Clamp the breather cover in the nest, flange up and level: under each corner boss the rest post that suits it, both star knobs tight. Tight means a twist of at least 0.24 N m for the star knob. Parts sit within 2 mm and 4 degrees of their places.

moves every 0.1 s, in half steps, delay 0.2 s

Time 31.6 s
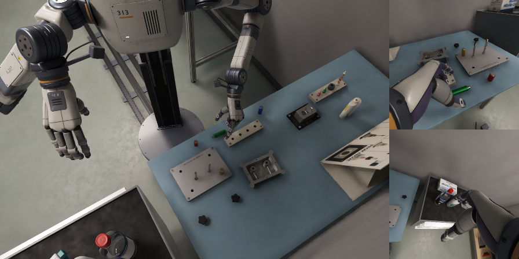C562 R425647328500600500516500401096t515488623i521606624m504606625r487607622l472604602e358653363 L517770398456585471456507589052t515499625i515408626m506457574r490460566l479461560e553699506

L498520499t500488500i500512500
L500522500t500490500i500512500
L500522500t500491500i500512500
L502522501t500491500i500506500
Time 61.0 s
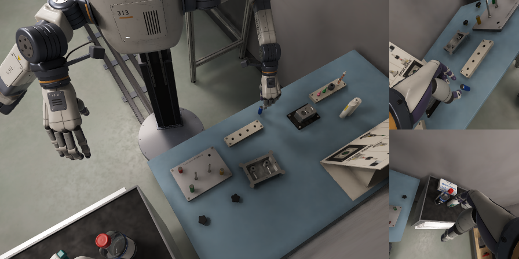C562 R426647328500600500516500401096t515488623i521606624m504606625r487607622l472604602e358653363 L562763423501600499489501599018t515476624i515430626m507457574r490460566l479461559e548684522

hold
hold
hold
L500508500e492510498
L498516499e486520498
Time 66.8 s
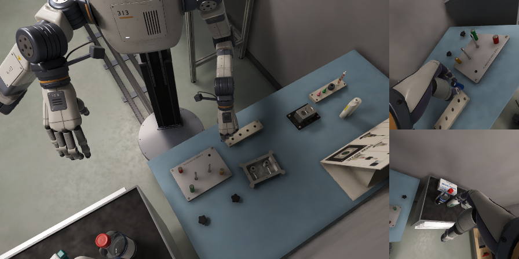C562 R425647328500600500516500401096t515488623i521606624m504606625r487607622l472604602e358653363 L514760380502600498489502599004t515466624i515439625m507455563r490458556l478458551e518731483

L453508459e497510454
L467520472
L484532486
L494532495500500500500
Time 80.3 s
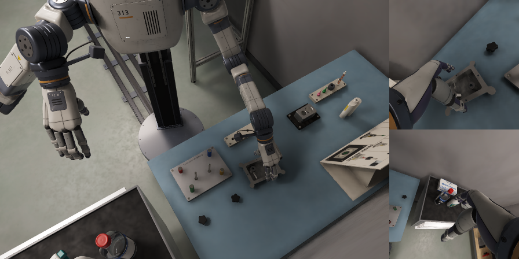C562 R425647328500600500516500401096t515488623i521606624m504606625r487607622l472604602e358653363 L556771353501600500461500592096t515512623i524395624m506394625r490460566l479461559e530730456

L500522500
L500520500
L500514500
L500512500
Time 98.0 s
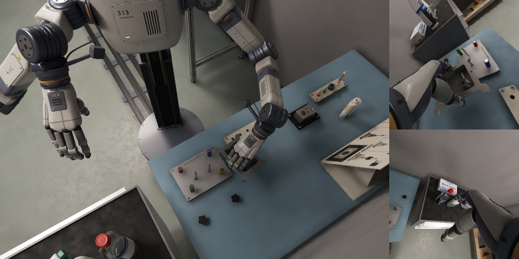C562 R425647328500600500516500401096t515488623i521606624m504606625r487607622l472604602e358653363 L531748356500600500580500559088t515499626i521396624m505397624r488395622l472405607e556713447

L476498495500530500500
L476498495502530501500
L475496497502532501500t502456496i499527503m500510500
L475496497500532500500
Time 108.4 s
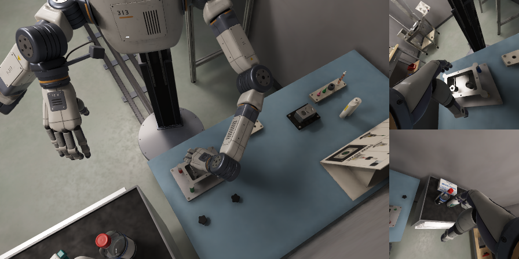C562 R425647328500600500516500401096t515488623i521606624m504606625r487607622l472604602e358653363 L499752347502600501577499436096t515521618i521386619m504385620r487385617l472387596e542696402

L514498489499462502500t500496501i500501500m500501500
L516498490497464501500t500502500i500498500m500499500
L516498490497464501500t500496502i500502501m500501500
L513500491499462502500t500501500i500501501m500501501r500501500l500501501
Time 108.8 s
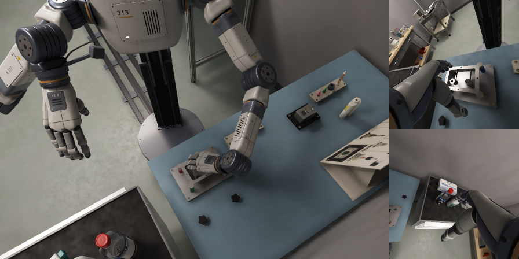C562 R425647328500600500516500401096t515488623i521606624m504606625r487607622l472604602e358653363 L502752345502600501592499460096t515518619i521387619m504386620r487386617l472388597e546697407

L513500491500462500500t500495502i500504501m500502501
L514500489500462500500t500502499i500499500m500498500r500501501
L516500490497462501500t500497501i500501501m500499500
L516498490497462501500t500503499i500498499l500501500e525500527
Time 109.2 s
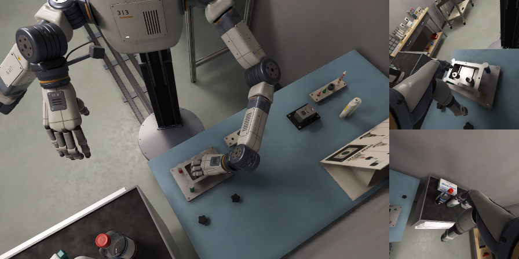C562 R425647328500600500516500401096t515488623i521606624m504606625r487607622l472604602e358653363 L505752343501600501599499487096t515516620i521389620m504387621r487386618l472389598e550698412

L515498491500464500500t500496502i500502501m500502501
L516498490500464500500t500502499m500501500r500501500l500501500
L514502489497462501500t500497501i500504502m500501500
L514500489497462501500t500502499i500501500l500500501
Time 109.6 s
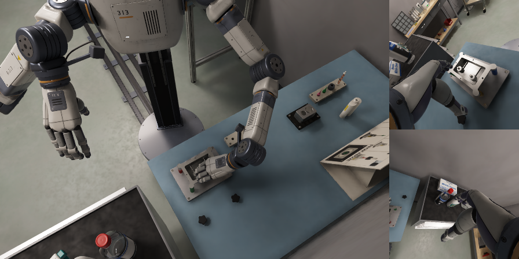C562 R425647328500600500516500401096t515488623i521606624m504606625r487607622l472604602e358653363 L508751341501600501599499514096t515516621i521388621m504387621r487387618l472391598e555699417

L516500490498462499500t500497501i500502500m500501500
L514498489498462499500t500501500i500499500m500502502r500501501l500501501
L514500489499462502500t500496501i500502501m500501500
L514500489499462502500t500502500i500499500m500501501
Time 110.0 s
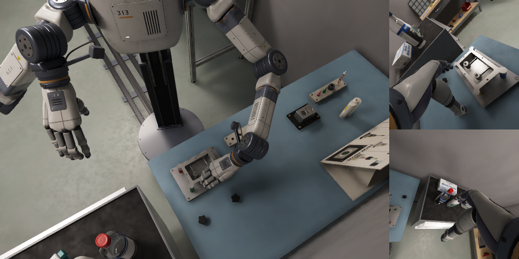C562 R425647328500600500516500401096t515488623i521606624m504606625r487607622l472604602e358653363 L511751338501600500591499541096t515515621i521391621m504388622r487388619l472391599e558700422

L513502491498462499500t500496501i500502500m500501500
L513506491498464499500t500502500i500499500m500501501r500501500
L512508488500464500500t500497501i500502501
L510510487500462500500t500502500i500499500m500501501l500501501
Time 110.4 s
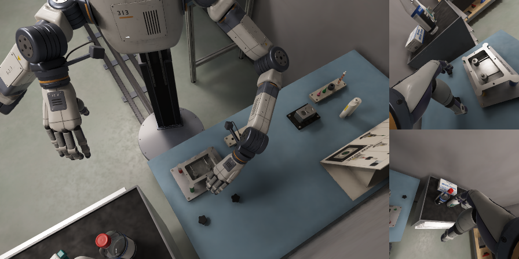C562 R425647328500600500516500401096t515488623i521606624m504606625r487607622l472604602e358653363 L514752336500600499576500564096t515513621i521391622m504389622r487389619l472391599e560700427

L510510487500462500500t500496501i500501500
L511512490498462499500t500502499i500498499m500499500r500501501
L511512490498462499500t500497501i500501501m500501500
L512510488500464500500t500502500i500500501m500501501l500501500
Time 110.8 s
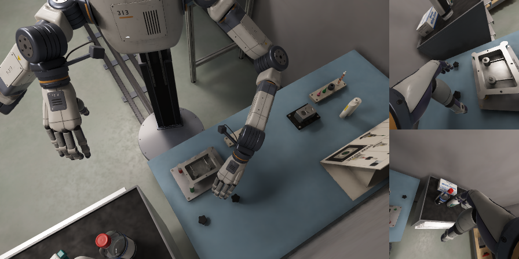C562 R425647328500600500516500401096t515488623i521606624m504606625r487607622l472604602e358653363 L517754333500600500556500583096t515512622i521391622m504390623r488390620l472392600e559702429

L512510488500464500500t500496501i500501500m500502500
L512512488500462500500t500502500i500501501m500499500l500501500
L512512488500462500500m500501500
L512512488500462500500m500499500r500501500l500500501
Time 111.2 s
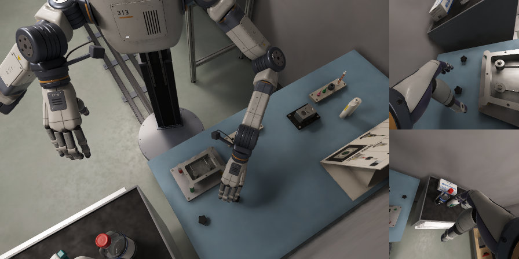C562 R425647328500600500516500401096t515488623i521606624m504606625r487607622l472604602e358653363 L519756331500600500531500595096t515512622i521391623m504391623r488390620l472394600e557705430

L512510488498462499500t501500500m500501501e484514497
L514510489499462497500t500499500i500501500m500501501l500501501
L511510490501464498500
L511512490500462500500t500499500r500501501
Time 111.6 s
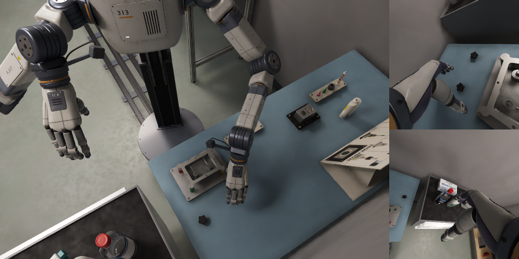C562 R425647328500600500516500401096t515488623i521606624m504606625r487607622l472604602e358653363 L522759328500600499504501600096t515514622i521394624m504391624r488392620l472394601e553709430

L512512488500462500500m500501500
L512512488500462500500i500497499
L512510488500462500500t500500501i500496499m500501501
L512512488501462498500i500497499m500499500r500501500l500501501
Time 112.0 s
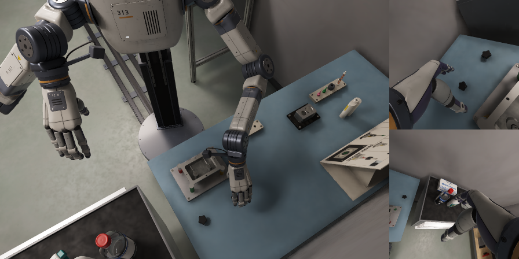C562 R425647328500600500516500401096t515488623i521606624m504606625r487607622l472604602e358653363 L525761326500600500476500597096t515513622i521397625m504392624r488392621l472395601e548713428

L511510490501468498500t500496501i500501500m500501500
L509508491498474499500t500499501i501500500m500501500
L507506494498480499500i500499500
L504504495500486500500
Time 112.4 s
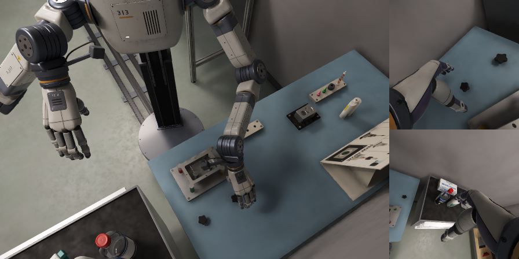C562 R425647328500600500516500401096t515488623i521606624m504606625r487607622l472604602e358653363 L527763323500600500454500589096t516511623i521396625m504393625r488393621l472396602e542715425

hold
L501500498501498498500
hold
L500500500500500500500
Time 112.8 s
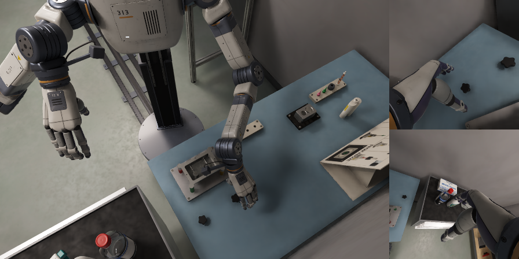C562 R425647328500600500516500401096t515488623i521606624m504606625r487607622l472604602e358653363 L528764323501600500448500585096t515512623i521395625m504393625r488393621l472396602e540716424

hold
Li501499500r500502501
Lm501500500r500522501l500508504
Li502499500r501553486l503537506
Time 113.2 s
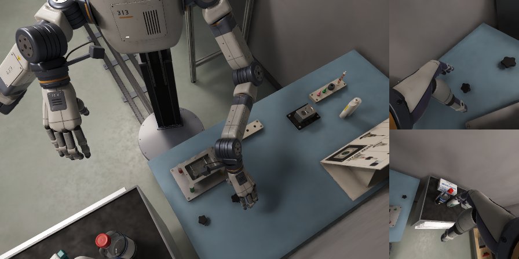C562 R425647328500600500516500401096t515488623i521606624m504606625r487607622l472604602e358653363 L528764323501600500448500585096t515512623i521395625m504393625r488394621l472396602e540716424

Li502499500m502500500r502560460l507561486
Lr502542446l507555458
Lr502515459l504527453
Ll501504471
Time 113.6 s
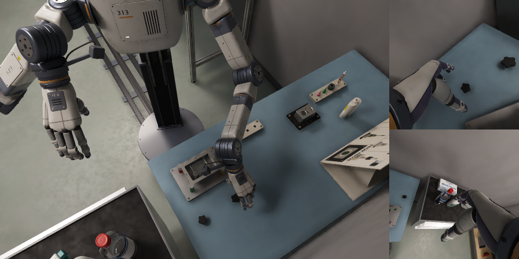C562 R425647328500600500516500401096t515488623i521606624m504606625r487607622l472604602e358653363 L528764323501600500448500585096t515512623i523394624m506393625r489458585l478457590e540716424

Ll500499493
Ll500500498
Lr500500499l500500498
Ll500500498
hold
Ll500500499
hold
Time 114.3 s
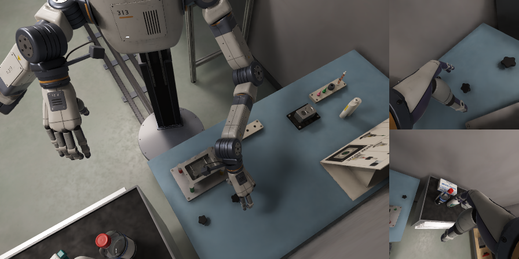C562 R425647328500600500516500401096t515488623i521606624m504606625r487607622l472604602e358653363 L528764323501600500448500585096t515512623i523394624m506393625r490460566l478461560e540716424

L498502499t500492501i500508501m500506500
L497508501
L499516502t500485501i500514501m500513501
L500524500t499494500i500506500m500513500
L500526500t500487500i500512500m500512500
L500526500t500488500i500511500m500512500
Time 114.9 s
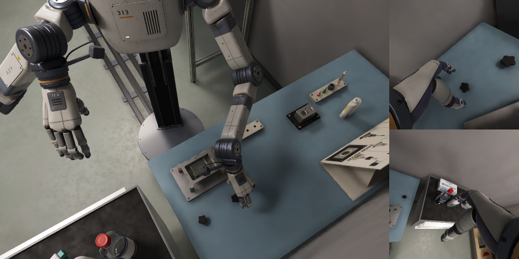C562 R425647328500600500516500401096t515488623i521606624m504606625r487607622l472604602e358653363 L527767323501600500448500585077t515499624i523407626m506406625r490460566l478461560e539716424

L502524501t500486500i500511500m500512500
L500522500t500499500i500502500m500504500
L500516500t500489499i500505500m500504499r500500499l501500499
L500512500t500498500i500505500m500504500r499500500l501500500
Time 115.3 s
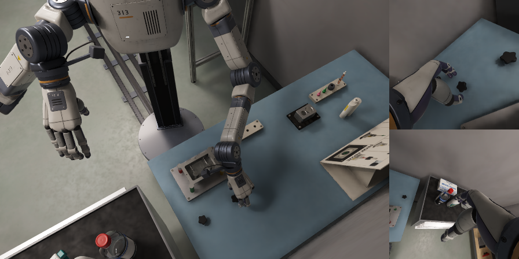C562 R425647328500600500516500401096t515488623i521606624m504606625r487607622l472604602e358653363 L527772323501600500448500585053t515486624i523418626m506419625r490460566l478461560e538717424

L500506500t500497500
Lt500496500
Lt501480496i500510498m500508498r500499498l500500498
Lt500494499i500504499m500503499r501500500l500500499
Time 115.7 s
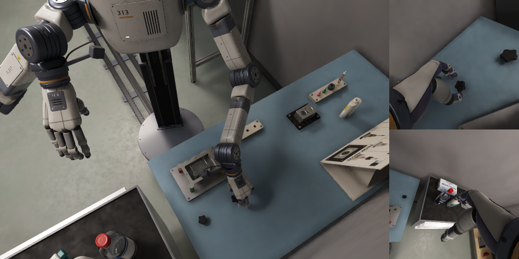C562 R425647328500600500516500401096t515488623i521606624m504606625r487607622l472604602e358653363 L527773323501600500448500585045t515483624i523423626m506423625r490460566l479461559e537718425

Lt500505500i500499500m500499500l500500501
L500504500500498500500t499512502
L500512500500494500500r500500501l500500501
L500518500500494500500
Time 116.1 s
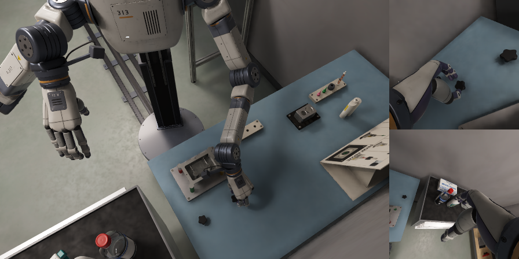C562 R425647328500600500516500401096t515488623i521606624m504606625r487607622l472604602e358653363 L527774323501600500448500585040t515480624i523425625m506424625r491460566l479461560e537718424

L498518499
L498518499t500499500i500501500m500501500
L500518500
L500514500t500496500
